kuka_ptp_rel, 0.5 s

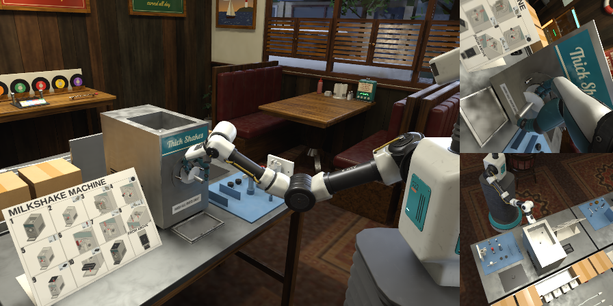R joints 54 15 69 -12 -81 -1, 648 -443 232, -2 -35 -94, 96 -27 8, 54, tips 30 5 124, 23 74 125, 5 75 123, -10 43 56, -22 42 51. Torso joints 336. Base. Camera 490 688 759, 3 -93 -36, -100 -4 3

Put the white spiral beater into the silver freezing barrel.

PTP_REL {A1 3.49, A2 -2.32, A3 -0.83, A4 -3.57, A5 -2.06, A6 0.24}
GRIP(52.3)
SET_thumb({thumb_x -13.5, thumb_y 7.0, thumb_z 0.6})
SET_index({index_x 0.5, index_y 5.0, index_z 0.0})
SET_middle({middle_x 0.5, middle_y 3.7, middle_z 1.1})
SET_ring({ring_x 0.1, ring_y -2.0, ring_z 7.2})
SET_little({little_x 0.0, little_y -1.8, little_z 5.7})
